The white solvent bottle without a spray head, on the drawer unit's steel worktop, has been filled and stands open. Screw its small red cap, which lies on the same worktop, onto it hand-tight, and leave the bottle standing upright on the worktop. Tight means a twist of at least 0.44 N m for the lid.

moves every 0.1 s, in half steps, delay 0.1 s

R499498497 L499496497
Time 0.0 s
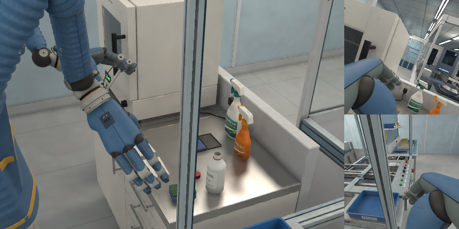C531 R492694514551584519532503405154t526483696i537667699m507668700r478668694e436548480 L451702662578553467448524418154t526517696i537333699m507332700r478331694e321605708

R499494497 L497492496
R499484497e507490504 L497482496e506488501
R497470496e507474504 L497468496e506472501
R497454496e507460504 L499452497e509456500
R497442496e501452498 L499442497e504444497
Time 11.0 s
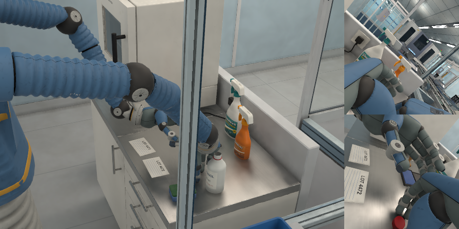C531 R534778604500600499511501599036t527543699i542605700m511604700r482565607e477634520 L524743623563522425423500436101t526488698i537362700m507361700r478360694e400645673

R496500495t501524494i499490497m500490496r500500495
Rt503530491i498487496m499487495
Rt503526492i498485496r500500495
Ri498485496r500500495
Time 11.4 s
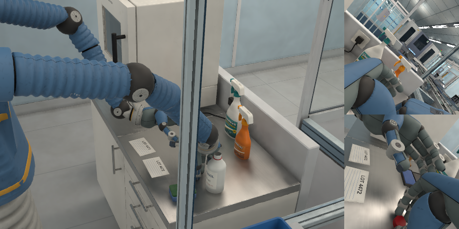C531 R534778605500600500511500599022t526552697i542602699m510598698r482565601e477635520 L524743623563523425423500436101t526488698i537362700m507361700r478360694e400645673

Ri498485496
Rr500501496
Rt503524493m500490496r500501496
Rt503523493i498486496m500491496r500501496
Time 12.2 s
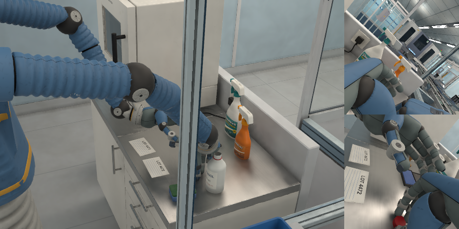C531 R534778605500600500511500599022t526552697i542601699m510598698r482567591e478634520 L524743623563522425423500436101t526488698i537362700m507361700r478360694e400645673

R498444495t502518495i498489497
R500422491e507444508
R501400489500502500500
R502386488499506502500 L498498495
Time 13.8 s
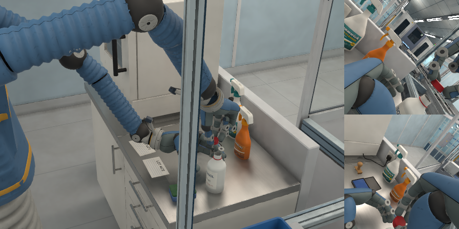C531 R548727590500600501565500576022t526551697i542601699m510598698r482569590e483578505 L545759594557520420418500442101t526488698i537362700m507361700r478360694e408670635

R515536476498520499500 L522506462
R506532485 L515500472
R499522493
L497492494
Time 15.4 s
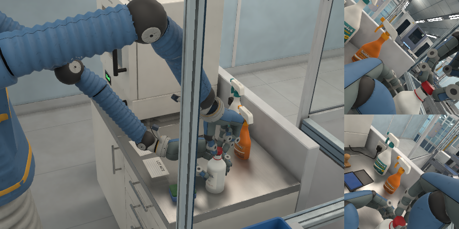C531 R551734587500600500571500570022t526551697i542601699m510598698r482569590e485584503 L550761589558521422420500440083t526482698i537372700m507374700r478373694e408675624

Lt500496500i500505500m500505500r500505500
Lt500496500i500505500m500505500r500505500
Lt500496500i500505500m500505500r500505500
Lt500495500i500506500m500505500r500505500
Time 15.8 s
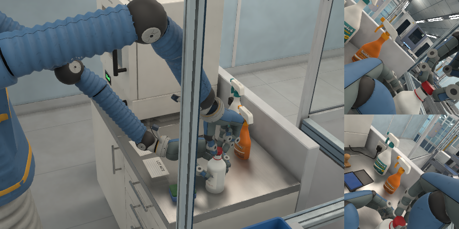C531 R551734587500600500571500570022t526551697i542601699m510598698r482569590e485584503 L550761589558521422420500440073t526478698i537378700m507380700r478379694e408675624

Lt500495500i500506500m500505500r500505500
Lt500495500i500506500m499500500r500505500
Lt500495499i500503499m500501499r500506500
Lt501483497i500508498m500505498
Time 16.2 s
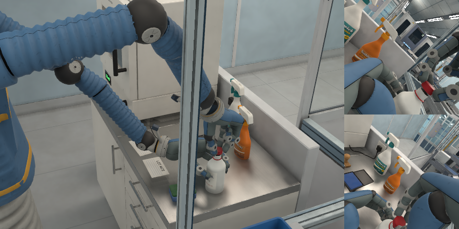C531 R551734587500600500571500570022t526551697i542601699m510598698r482569590e485584503 L550761589558521422420500440067t526475698i537383700m507382700r478385694e408675624

Lt502472495i500514497m500508498r500504499
Lt502469494i500517497m500508498r500505499
Lt501469494i500518496m500510498
hold
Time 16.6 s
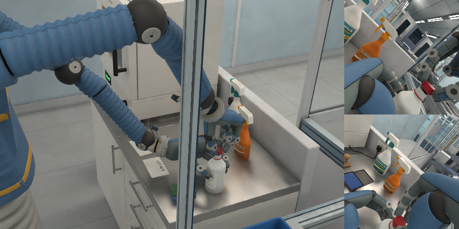C531 R551734587500600500571500570022t526551697i542601699m510598698r482569590e485584503 L550761589559521422420500440063t527473698i537383700m507384699r478385694e408676624

hold
R494502499 Li500518497
R493504501
R493506501
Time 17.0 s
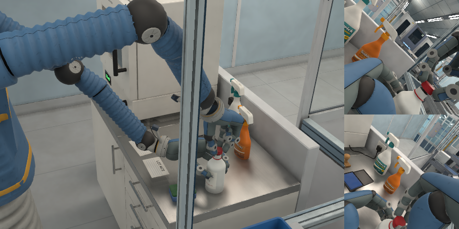C531 R551735587500600500571500570022t526551697i542601699m510598698r482569590e485585503 L550761589558521422420500440063t527473698i537384700m507384699r478385694e408676624

R494504499
R495504497
R495504497
R495508497
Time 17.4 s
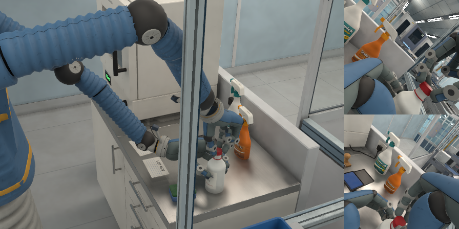C531 R550736587500600500571500570022t526551697i542601699m510598698r482569590e485586504 L550761589559521422420500440063t527473698i537384700m507384699r478385694e408676624

R495508497
hold
hold
Rt503519495i498487496m500492497
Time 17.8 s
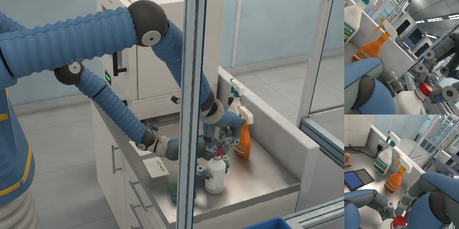C531 R550736587500600500571500570022t527551697i542601699m510597698r482569590e485586504 L550761589559521422420501440063t527473698i537384700m507384699r478385694e408676624

hold
hold
R495496497
R495488497
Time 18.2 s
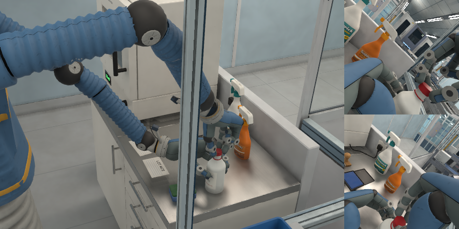C531 R550736587500600500571500570022t527551697i542601699m511597698r482569590e485586504 L550761589559521422420501440063t527473698i537384700m507384699r478385694e408676623

R495488497 L487488500
hold
R495496497t502518494i498488496m500493497
hold
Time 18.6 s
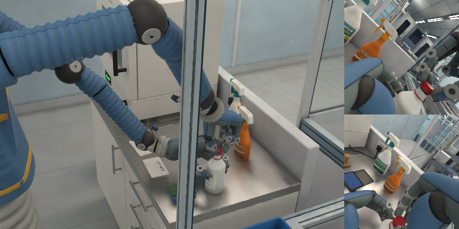C531 R551735587500600500571500570022t527551697i542601699m511597698r482569590e485585503 L550761589559521422420500440063t527473698i537384700m507384699r478385694e408675625

Rt502517495i498489497m500494497
Rt502519495i498489497m500493497
Rt502521494i498488496
R493498496
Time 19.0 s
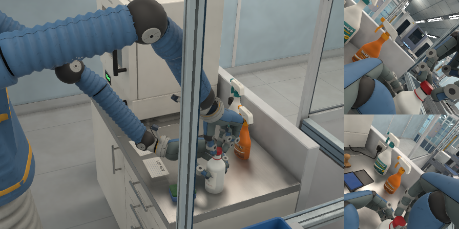C531 R551735587500600500571500570022t527551697i542601699m511597698r482569590e485585504 L550761589559521422420500440063t527473698i537384700m507384699r478385694e408675625

R488498496
hold
hold
hold
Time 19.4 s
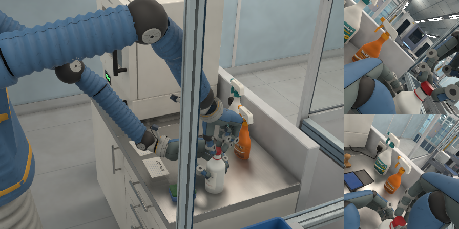C531 R550735587500600500571500570022t527551697i542600699m511597698r482569590e485585503 L550761589558521422420500440063t527473698i537384700m507384699r478385694e408675625

hold
R495500497
R496502495
R496504495 Lt500469494m501509498
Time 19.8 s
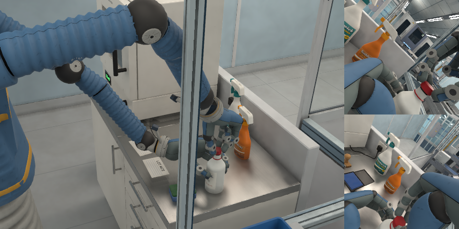C531 R550735587500600500571500570022t527551697i542600699m511597698r482569590e485585503 L550761589558521422420500440063t527473698i537384700m507384699r478385694e408675625

hold
R495504497
R495504497
R495508497
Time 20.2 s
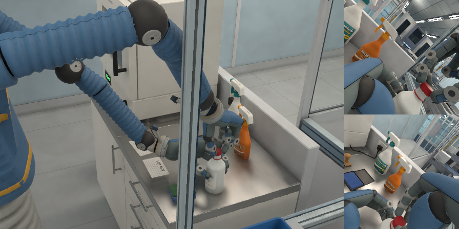C531 R550736586500600500571500570022t527551697i542600699m511597698r482569590e485586503 L550761589558521422420500440063t526473698i537384700m507384699r478385694e408675625

R494508499e499526520
Re499524520
hold
hold
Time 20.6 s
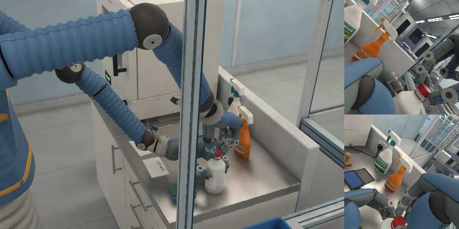C531 R550737587500600500571500570022t527551697i542600699m511597698r482569590e486588501 L550761589559521422420500440063t526473698i537384700m507384699r478385694e408675625

hold
R493506496
R493510496500504500500
R493510496500524500500
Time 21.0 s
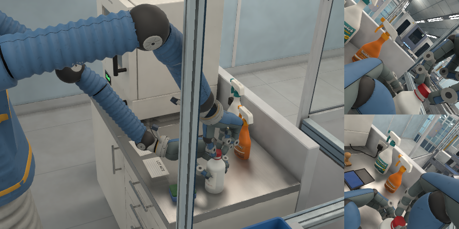C531 R550738587500600500571500570022t527551697i542600699m511597698r482569590e486588501 L550761589558521422420500440063t526473698i537384700m507384699r478385694e408675625

R494504499500548500500
R492500498500574500500 Lr501506498
R491500500500592500500
R490500502498602499500
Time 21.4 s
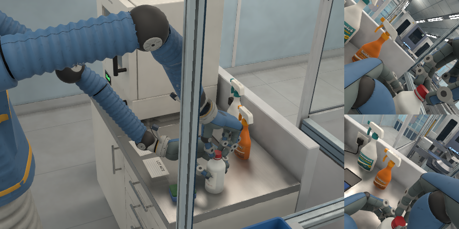C531 R550738587499600502593500537022t526551697i542600699m511597698r482569590e485589506 L550761589558521422420500440063t526473698i537384700m507384700r478385694e408675625

R492500503496606498500
R492500503496604500500
R494500503496604500500
R494500503496596500500
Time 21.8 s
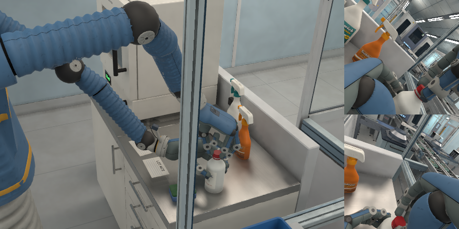C531 R550738587500600502596501471022t526551697i542600699m511597698r482569590e479594522 L550761589558521422420500440063t526473698i537384700m507384700r478385693e408675625

R494500503496590500500
R492500503498578499500
R492500503498568499500
R491498500498554499500
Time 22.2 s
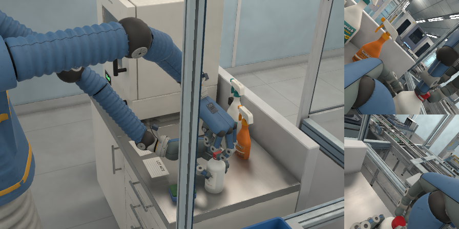C531 R549739587500600500568500426022t526551697i542600699m511597698r482569590e473610533 L550761589559521422420500440063t526473698i537384700m507384700r478385693e408674626

R492498498498532499500
hold
hold
hold
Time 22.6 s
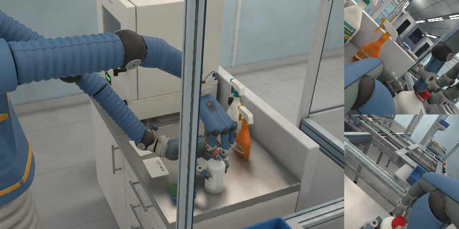C531 R549739587500600499556500417022t526551697i542600699m511597698r482569590e470617537 L550761589558521422420500440063t526473698i537384700m507384700r478385693e408675625

R495498497500496500500t503514497i499492498m500495498
R495498497500488500500t501503499i500498499m500499499
R496500498500470500500t500499500i500501500m500501500
R498500499501450498500t499498500i500502500m500503500
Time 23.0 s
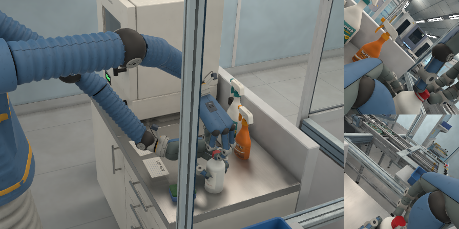C531 R549739587500600499562499422024t526550697i542602699m511598697r482569590e471614536 L550761589558521422420500440063t526473698i537384700m507384700r478385693e408675625

R497500496500432500500t499497500i500503500m500504500
R497500496502420501500t500494500i500505500m500507501r500499502
R497498496502410501500t500493500i500506500m500508501r500498508
R497496496502404501500t501495500i500503500m500506501r500498508
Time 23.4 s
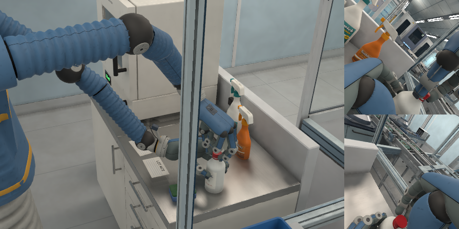C531 R550740587501600499592499460037t526544697i542607699m511605698r482567593e477599526 L550761589558520421420500440063t526473698i537384700m507384700r478385693e408675625

R496496498502400501500m500503501r500499509
R496496498501398503500i500500501r500499508
R496498498501398503500r500498507
R497498496502400501500
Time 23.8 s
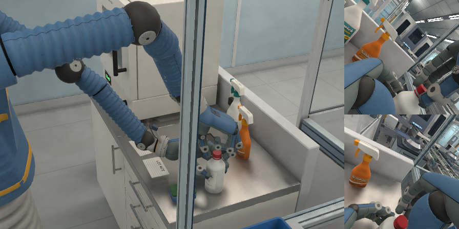C531 R550740588500600499597500524041t526542697i542608700m511608699r482565604e482590513 L550761589558521422420500440063t526473698i537384700m507384700r478385693e408675625

R496498495504410502500t500500501
R497496494504424502500r500500501
R497494496504450502500
R498494499503476499500
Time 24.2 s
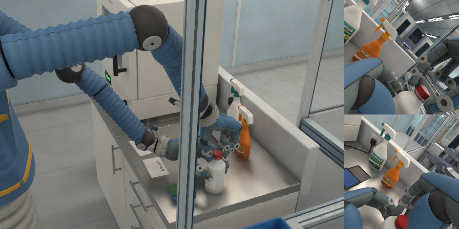C531 R549741587499600499573501568041t526541698i542608700m511608699r482564606e485590504 L550761589559521422420500440063t526473698i537384700m507384700r478385693e408675625

hold
hold
hold
hold
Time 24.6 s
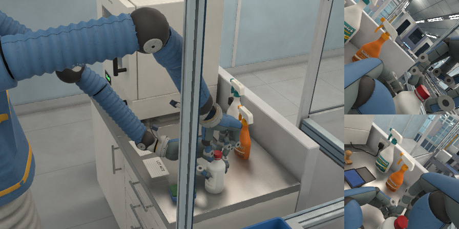C531 R550740587500600500571500570041t526541698i542608700m511608699r482564606e486590502 L550761589558521422420500440063t526473698i537384700m507384700r478385693e408675625

R495498497 Lt502469495i499518496r500505499
hold
R496498500
hold
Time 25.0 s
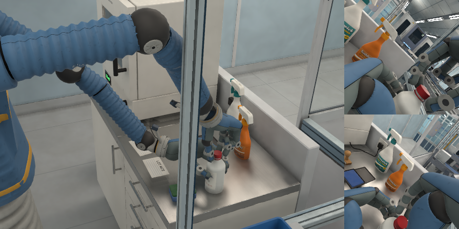C531 R550740587500600500572500570041t526541698i542608700m511608699r482564606e486590502 L550761589558521422420500440063t526473698i536384700m507384700r478385693e408675625

hold
R493498496500500500500
hold
hold
